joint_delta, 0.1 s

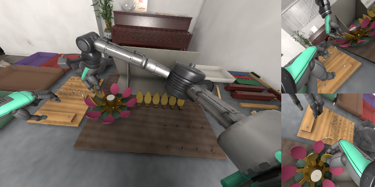R joints 93 8 -72 71 74 -89 10, 543 54 97, -28 -30 -91, 59 70 -41, 0, tips 13 40 123, 22 53 125, 6 52 125, -10 43 56, -22 42 51. L joints 103 94 -103 127 97 -19 -16, 491 239 96, 33 -26 -91, -71 57 -42, 58, tips 15 -10 124, 24 -84 125, 6 -83 126, -10 -41 66, -21 -39 60. Torso joints 181. Base. Camera 173 -26 427, 66 -25 -71, -29 -95 6

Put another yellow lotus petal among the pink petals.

R498500499499498502499500t502531485i498486493m499481488r500500500l500500500 L500500500500500500500501t500500500i500499500m500500500r500500500l500499499 B500500500
